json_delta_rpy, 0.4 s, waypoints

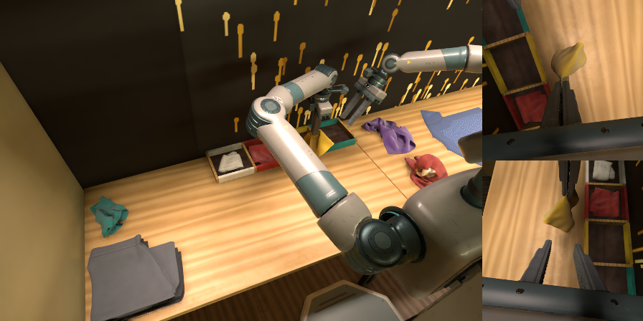R 631 -138 293, -2 52 -85, 99 -10 -9, 41. L 641 7 267, 0 -4 -100, -98 18 -1, 3. Base. Camera -116 633 1097, 63 -25 -73, -37 -93 -1

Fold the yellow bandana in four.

{"right": {"position": {"x": -3.7, "y": -9.3, "z": 0.0}, "rotation": {"roll": 14.3, "pitch": 7.0, "yaw": -4.0}}, "left": {"position": {"x": 1.9, "y": 4.6, "z": 25.0}, "rotation": {"roll": 1.4, "pitch": -0.3, "yaw": -10.6}, "grip": 0.00}, "base": {"forward": 0.0, "left": 0.3, "turn_left": 0.0}}
